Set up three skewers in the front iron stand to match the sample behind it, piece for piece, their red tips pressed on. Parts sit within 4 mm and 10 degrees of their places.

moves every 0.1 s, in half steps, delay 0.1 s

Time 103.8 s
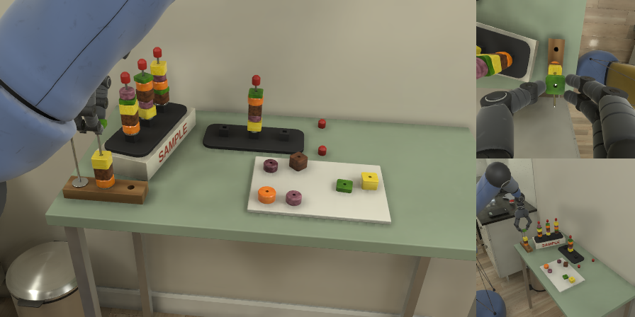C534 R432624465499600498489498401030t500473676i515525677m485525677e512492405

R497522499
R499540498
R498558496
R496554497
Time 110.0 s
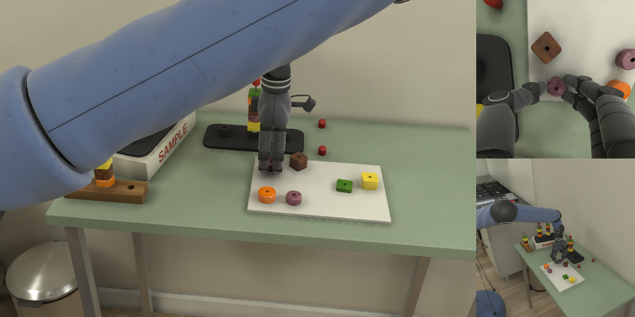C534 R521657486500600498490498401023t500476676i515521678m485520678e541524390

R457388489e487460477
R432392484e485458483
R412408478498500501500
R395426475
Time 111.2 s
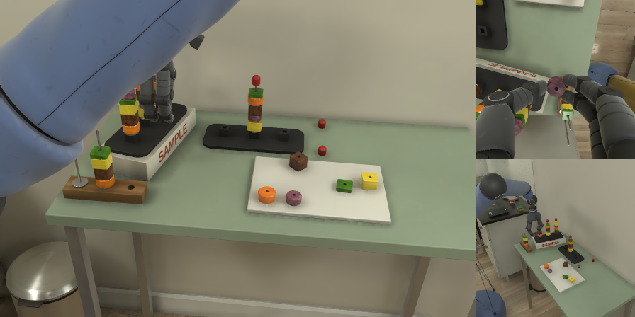C534 R458621471501600498490498401023t500476676i515521678m485520678e521496395

R376498468
R403504473e471490541
R435510480
R466508490
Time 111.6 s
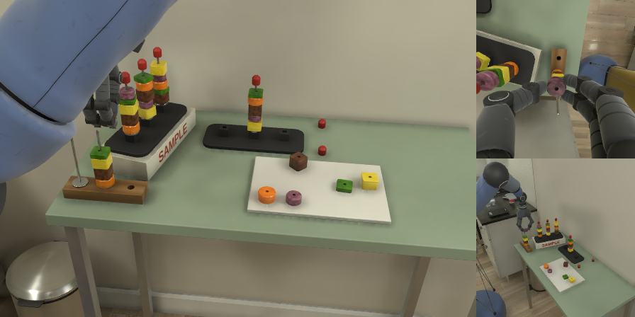C534 R435622466501600498490498401023t500476676i515521678m485520678e512491404

R488502494
hold
hold
hold
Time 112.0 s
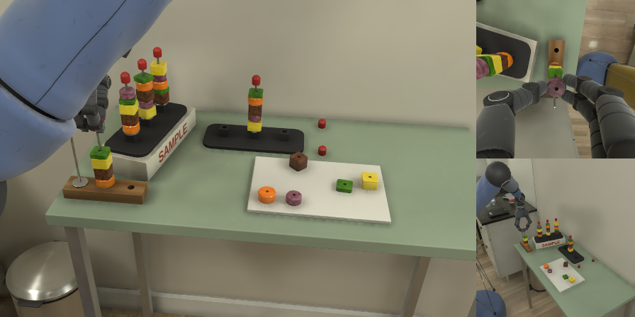C534 R433623465500600498490498401023t500476676i515521678m485520678e512491404

hold
R497504499
R497510499
R497514499
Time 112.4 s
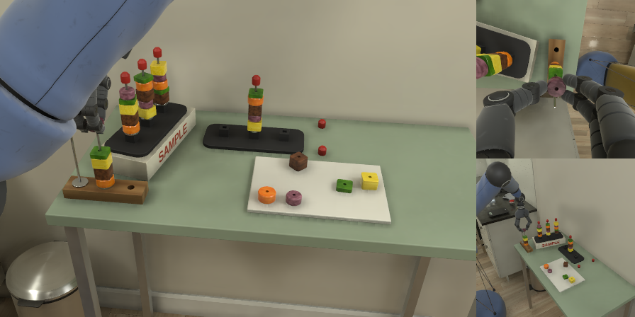C534 R433624465500600497490497401023t500476676i515521678m485520678e512492406

R497518499
R497534499
R498548496
R499542498
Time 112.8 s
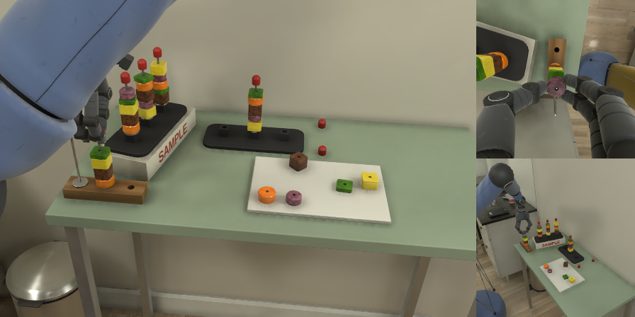C534 R433632465500600497490497401023t500476676i515521678m485520678e512495410

R497528499
R496512497
R498502496
hold
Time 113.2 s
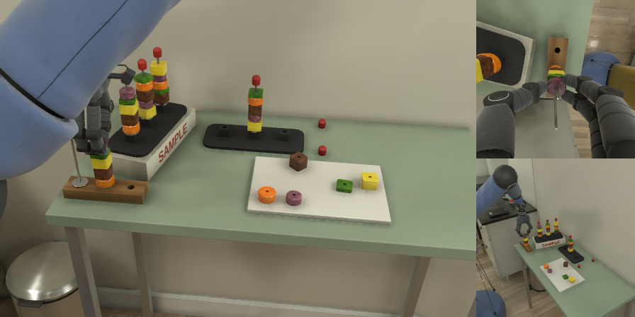C534 R433636465500600497490497401023t500476676i515521678m485520678e511496413

hold
Rt500507498i500494498m500495498
Rt500502499i500498499m500498499
Rt500499500i500501500m500501500
Rt500498500i500502500m500502500
Rt500497500i500503500m500503500
Rt500496500i500504500m500504500
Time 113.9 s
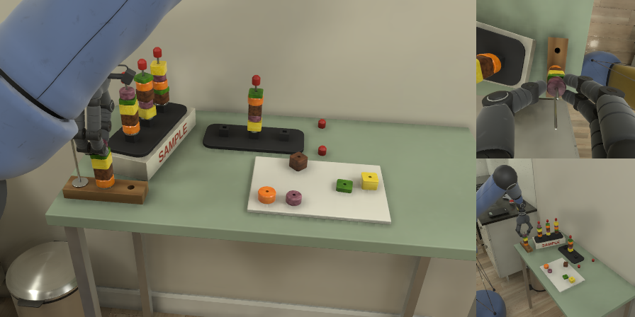C534 R433636465500600497490497401027t500474676i515523678m485522678e512496413

Rt500496500i500505500m500506500
Rt500499500
R496492497
R496470497m500501500e510498484
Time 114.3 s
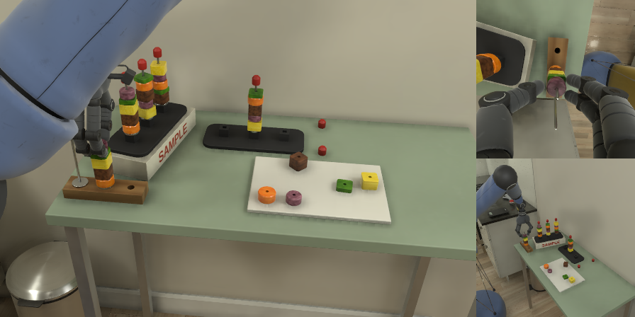C534 R433636465500600497490497401035t500470676i515528678m485528678e512496412

R502442499e510488466
R515414504e514478445
R532402511e517480434
R566426522
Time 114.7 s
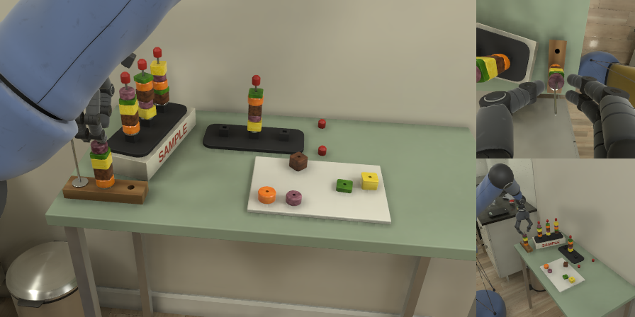C534 R435622466500600498490498401035t500471676i515528678m485528678e514492401

R598460533
R615484541
R617496541
R615498541e531528481
